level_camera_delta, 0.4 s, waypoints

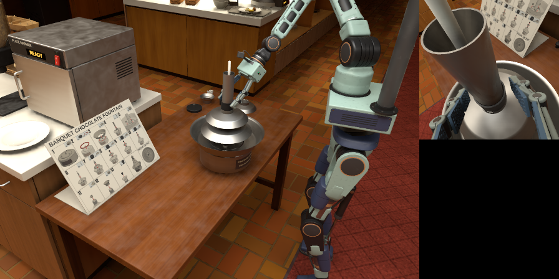R 86 620 1255, -60 70 -39, -54 0 84, 72. Base. Camera 923, 1 54 84, 100 -1 0

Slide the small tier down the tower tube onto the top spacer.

R532468528500502500500
